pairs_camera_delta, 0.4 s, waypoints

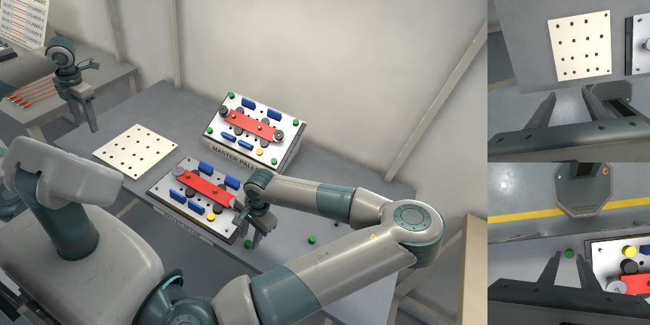R 18 241 927, -10 70 71, -69 -56 46, 40. L -547 -133 1025, -9 70 71, 85 42 -31, 66. Base. Camera 867, 9 -70 -71

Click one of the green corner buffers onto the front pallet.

R: position x=-3 y=+14 z=+15 rotation rx=-0.2 ry=+0.2 rz=+0.3 | L: position x=+0 y=+0 z=+0 rotation rx=+0.1 ry=+0.2 rz=+0.2 | base forward=+0 left=+0 turn_left=+0.0
